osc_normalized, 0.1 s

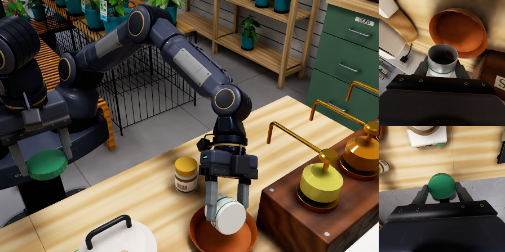R 518 -42 190, 0 0 -100, -5 -100 0, 68. L 746 204 79, 56 -50 -67, 28 87 -41, 60. Camera 1063 -119 624, -65 48 -59, 59 80 0

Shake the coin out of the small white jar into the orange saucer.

[0.000, 0.000, 0.000, 0.000, 0.000, 0.000, -0.06, -0.016, 0.001, 0.004, 0.021, -0.137, -0.101, 0.10]
